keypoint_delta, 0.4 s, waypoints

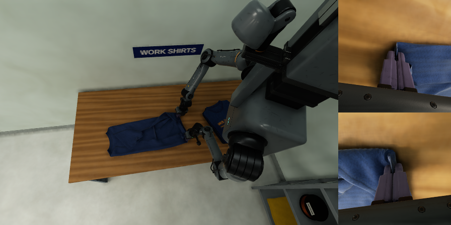R 178 1244 589, -16 99 -5, 95 17 25, 5. L 247 1245 382, -17 99 -5, -95 -17 -25, 4. Base. Camera 1271, 7 89 44, 100 -8 0

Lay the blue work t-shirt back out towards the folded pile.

R510503502486498498512503505 L508503502481496496514502504 B500500500
